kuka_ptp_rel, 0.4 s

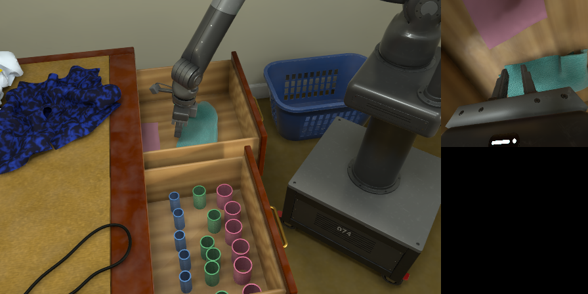R joints -21 71 35 82 -66 37 -125, 552 470 59, 16 9 -98, 53 -85 1, 28. Camera -87 1171 977, 39 -57 -73, -83 -56 0

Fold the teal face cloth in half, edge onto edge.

PTP_REL {A1 -0.21, A2 3.21, A3 0.26, A4 -3.26, A5 1.08, A6 0.85, A7 -1.76}
